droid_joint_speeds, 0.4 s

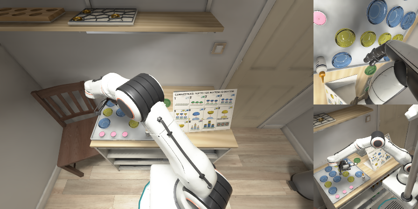R joints -48 42 82 -66 91 -20, 518 275 176, -13 -91 -40, 65 23 -73, 116, tips 22 -1 177, 33 136 180, 9 136 178, -14 57 93, -30 55 85. Torso joints 586. Base. Head 0 50. Camera 18 159 828, 64 0 -77, 0 -100 0

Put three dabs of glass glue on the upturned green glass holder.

[-0.11, -0.05, 0.11, 0.09, -0.04, -0.47, 0.36, 0.000, 0.030, 0.000, 0.000, -0.032, 0.001, 0.000, -0.041, 0.000, 0.000, 0.000, 0.000, 0.000, 0.000, 0.000, 0.000, 0.000, 0.000, 0.000, 0.00, 0.00]
